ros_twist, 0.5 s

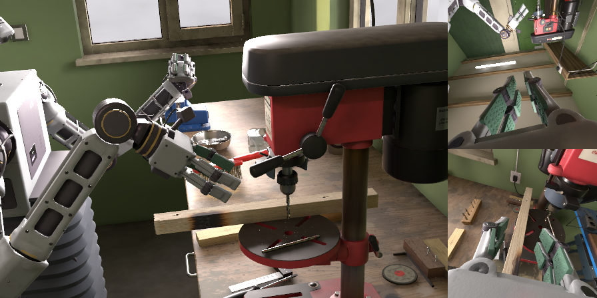R 567 -494 316, 80 5 -60, 1 -100 -6, 62. L 522 138 400, -3 -90 43, 99 -9 -12, 18. Camera 484 -1432 752, 9 92 -37, 99 -12 -6

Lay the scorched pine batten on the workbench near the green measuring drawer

right_twist: {linear: {x: 0.036, y: 0.005, z: -0.024}, angular: {x: -0.11, y: 0.17, z: 0.05}}
right_gripper: {position: 0.062}
left_twist: {linear: {x: 0.246, y: -0.040, z: 0.048}, angular: {x: -0.74, y: 0.67, z: 0.05}}
left_gripper: {position: 0.018}
